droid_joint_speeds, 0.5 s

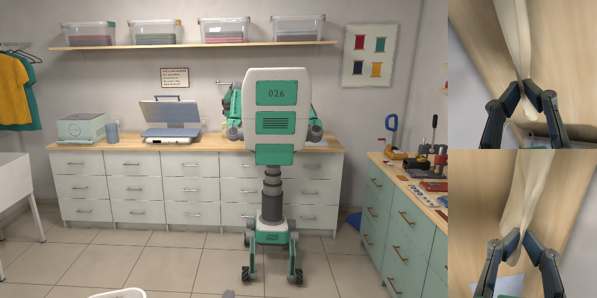R joints 126 -6 63 73 116 72 -14, 557 59 163, 32 -4 -95, 94 -11 32, 4. L joints 149 -5 -19 93 30 -43 51, 593 373 162, 32 -4 -95, -94 12 -32, 3. Torso joints 229. Base. Camera -2179 122 827, 94 10 -31, 10 -99 -2

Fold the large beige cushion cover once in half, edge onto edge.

[-0.06, -0.08, 0.04, -0.54, -0.09, 0.08, -0.52, 0.98, 0.00, -0.07, -0.06, -0.29, 0.06, -0.09, 0.25, 1.00, 0.000, 0.000, 0.000, 0.000]
